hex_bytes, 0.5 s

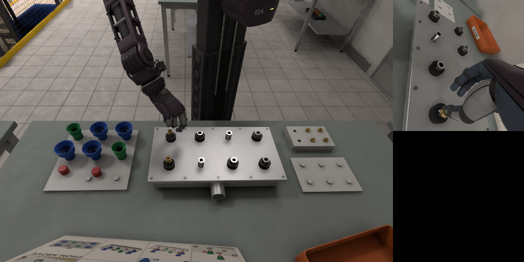R -51 464 443, -1 100 -5, 84 -2 -55, 22, tips 12 22 105, 20 57 106, 5 57 105, -8 35 53, -18 32 49. Base. Camera 583, 2 74 67, 100 -3 0

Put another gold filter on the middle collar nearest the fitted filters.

B45C877648158297FCB988008008008008008008008008008007F28087FE80080C800800800
